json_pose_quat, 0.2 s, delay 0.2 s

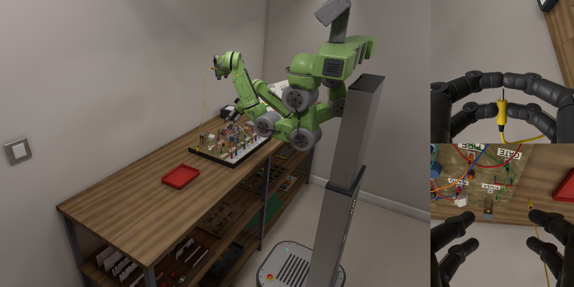R 529 -14 253, 56 11 -82, -20 98 0, 60, tips 18 -38 146, 18 38 146, -18 38 147, -18 -38 146. L 577 36 551, 72 -61 -33, -29 16 -94, 0, tips 18 6 130, 18 -5 130, -18 -11 128, -18 12 129. Base. Camera -293 1296 921, 51 -72 -47, -82 -58 0
{"right": {"position": [0.529, -0.014, 0.253], "rotation": [0.299, -0.097, 0.949, 0.030], "gripper": 0.060, "thumb": [0.018, -0.038, 0.146], "index": [0.018, 0.038, 0.146], "middle": [-0.018, 0.038, 0.147], "ring": [-0.018, -0.038, 0.146]}, "left": {"position": [0.577, 0.036, 0.551], "rotation": [0.225, -0.367, 0.727, -0.534], "gripper": 0.000, "thumb": [0.018, 0.006, 0.130], "index": [0.018, -0.005, 0.130], "middle": [-0.018, -0.011, 0.128], "ring": [-0.018, 0.012, 0.129]}, "base": [0.000, 0.000, 0.000]}

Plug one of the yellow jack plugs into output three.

{"right": {"thumb": [0.018, -0.038, 0.147]}, "left": {"position": [0.562, -0.017, 0.635], "rotation": [0.234, -0.332, 0.642, -0.650], "thumb": [0.018, -0.001, 0.125], "index": [0.018, 0.006, 0.123], "middle": [-0.018, -0.004, 0.125], "ring": [-0.018, 0.003, 0.124]}}
